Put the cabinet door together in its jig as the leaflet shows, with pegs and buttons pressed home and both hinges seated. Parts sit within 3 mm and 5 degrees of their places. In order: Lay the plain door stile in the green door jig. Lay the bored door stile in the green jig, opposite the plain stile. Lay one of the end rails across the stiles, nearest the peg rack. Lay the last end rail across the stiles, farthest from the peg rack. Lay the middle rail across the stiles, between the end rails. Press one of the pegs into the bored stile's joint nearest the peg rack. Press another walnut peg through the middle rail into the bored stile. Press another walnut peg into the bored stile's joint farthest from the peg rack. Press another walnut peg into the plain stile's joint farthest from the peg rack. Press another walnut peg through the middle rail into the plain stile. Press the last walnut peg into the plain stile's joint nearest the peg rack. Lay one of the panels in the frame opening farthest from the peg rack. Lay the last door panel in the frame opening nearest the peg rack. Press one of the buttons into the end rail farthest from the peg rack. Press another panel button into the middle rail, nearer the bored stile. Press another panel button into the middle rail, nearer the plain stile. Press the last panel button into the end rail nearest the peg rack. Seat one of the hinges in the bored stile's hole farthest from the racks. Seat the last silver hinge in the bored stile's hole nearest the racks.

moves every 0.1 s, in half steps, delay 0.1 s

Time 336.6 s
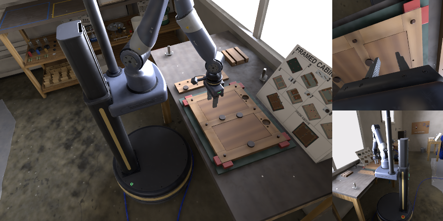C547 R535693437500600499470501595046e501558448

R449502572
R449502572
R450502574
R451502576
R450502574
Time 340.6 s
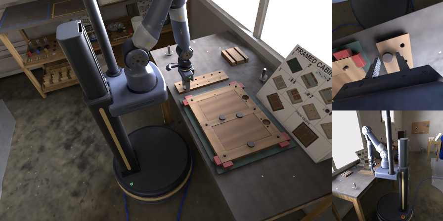C547 R509706478500600500470500595035e508563477

R499500498500500500465
R499498498
hold
hold
hold
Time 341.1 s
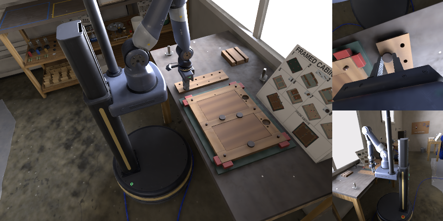C547 R509706477500600500470500595028e507563477

R499492498
R499484498
R499474498
R500466500
R503460498
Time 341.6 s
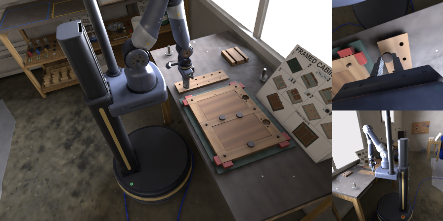C547 R509701477500600500470500595028e501558475

R512456493
R535462480
R558474468
R573486459
R577496457
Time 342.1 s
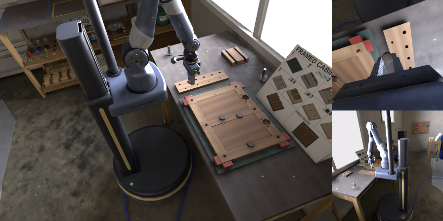C547 R520692471500600500470500595028e494553468

R578500456
R577502454
R573510454
R570520458
R554522470
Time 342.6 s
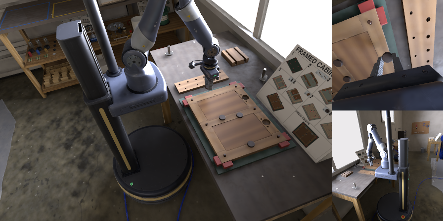C547 R541695459499600500470500595028e505559460

R537520479
R517512490501500497500
hold
hold
hold
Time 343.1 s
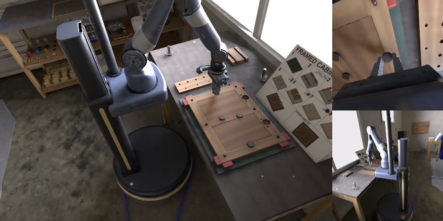C547 R546698457500600500470500595028e509563458

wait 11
R498502501
R500504500
R500504500
R500504500
R499506498
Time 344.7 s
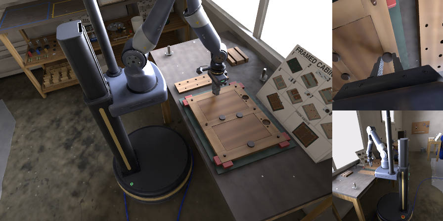C547 R546699457500600500470500595028e510563459

R499506498
R499504498
R500504500
R500506500
hold
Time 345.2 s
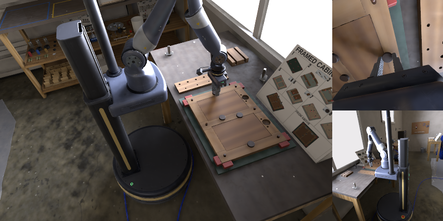C547 R546700457500600500470500595028e511564458

R500504500
R500506500
R500506500
R500506500
R500506500
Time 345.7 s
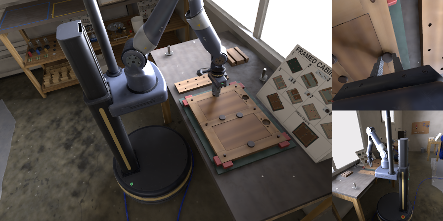C547 R546702457500600500470500595028e513565458

hold
R500502500500500500500
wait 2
R500504500
R500506500
R500510500
hold
R500512500
hold
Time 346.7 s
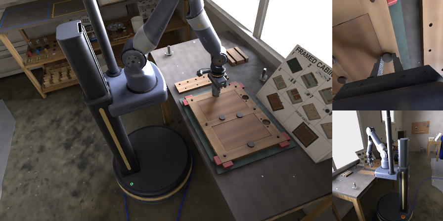C547 R546702457500600500470500595028e513566458

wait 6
R500502500
R499504498
hold
R499500498
R499498498
hold
R499496498
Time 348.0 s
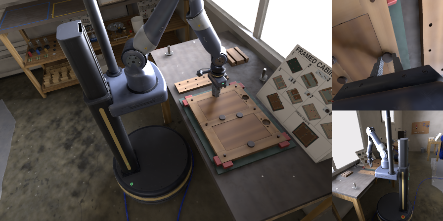C547 R546702457500600500470500595028e513566458

hold
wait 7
R500498500500500500518
hold
hold
hold
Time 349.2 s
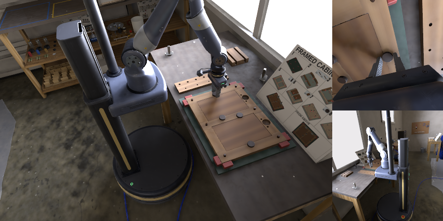C547 R546702457500600500470500595046e513565458

hold
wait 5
R499490498
R499480498
R503466501500498500500
R508456507500494500494
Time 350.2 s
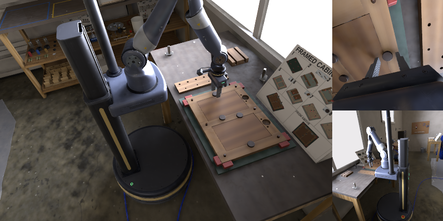C547 R546698457500600500469500595046e510563459

R527450515500488500500
R545454523500484500500
R564468533500480500500
R574486538500476500500
R577494539500474500500
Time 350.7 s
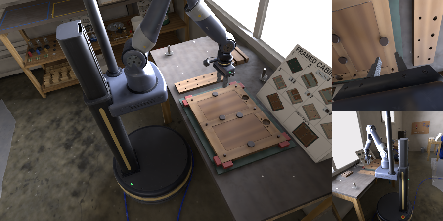C547 R560688464500600500454500589040e509562463

R579494538500474500500
R577492539500476500500
R577492539500476500500
R574490538501474497500
R573490539501474497500
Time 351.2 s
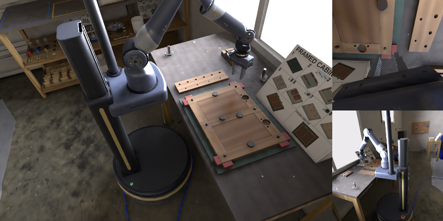C547 R579687473499600500436500577040e519571468

R573494539500476500500
R573498539500476500500
R574496538502474499500
R576494537502474499500
R578506532499480498500
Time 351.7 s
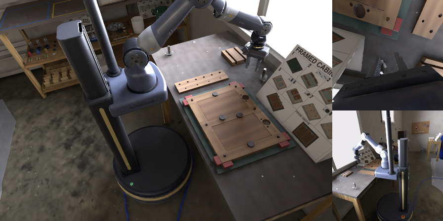C547 R600685484499600500420500559040e529585474

R576518526499488498500
R559522515502494499500
R541522507
R519528501
R507540501
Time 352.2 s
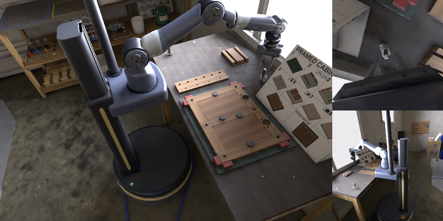C547 R616692489499600500415499552040e538603476

R502542499
R502538499
R499528498
R497518499
R497508499
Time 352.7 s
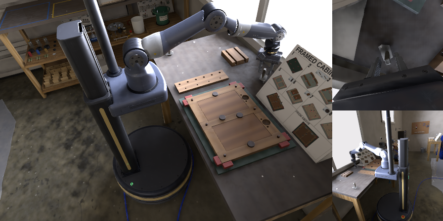C547 R616701489500600500415500552040e540609476

hold
hold
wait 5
R498504501
R498508501
R497510499
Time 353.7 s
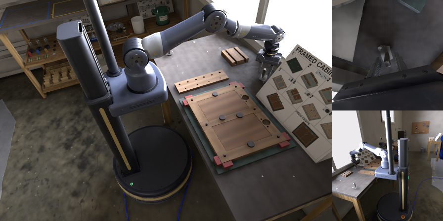C547 R616702489500600500415500552040e540609476

R498510497
R498512497
R496514497499498498500
R497510499
R497506499
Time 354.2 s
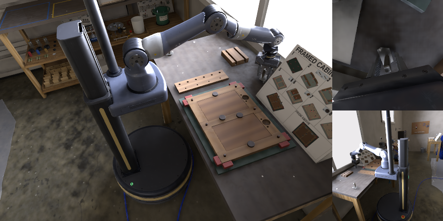C547 R616706489500600500414500552040e540611476

hold
hold
R499498498
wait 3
R497498499500500500460
hold
hold
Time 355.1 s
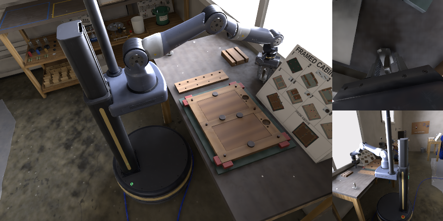C547 R616706489500600500414500552035e540611476

hold
hold
hold
hold
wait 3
R500492500
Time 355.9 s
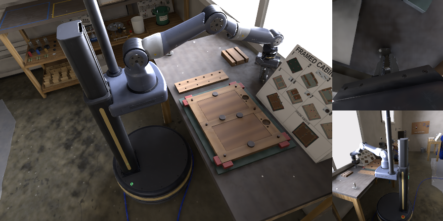C547 R616706489500600500414500552014e540611476

R498482501
R493468504
R487458505
R478448501500506500500
R469446497501512502500
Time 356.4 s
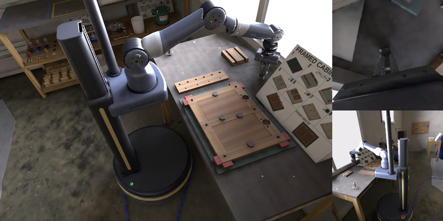C547 R612696489501600500416501554014e537603477

R466460492501522502500
R465480487500532500500
R466492485500534500500
R464494486500534500500
R463494484500536500500
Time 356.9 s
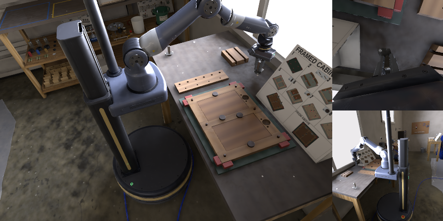C547 R604692487500600500433500574014e532590475

R462492482500536500500
R462492482501536502500
R463492487501534502500
R462492485500534500500
R462490482500534500500
